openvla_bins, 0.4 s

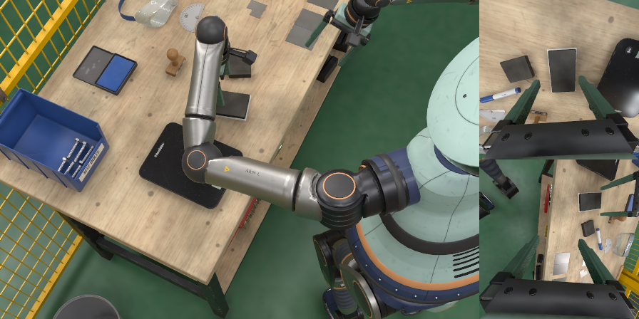R 204 -254 1434, -36 39 85, -87 -48 -14, 80. L -40 -183 1527, 9 41 91, -16 91 -39, 80. Camera 1391, -6 -41 -91

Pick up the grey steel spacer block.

83 120 167 83 112 218 255 132 65 119 124 141 98 255
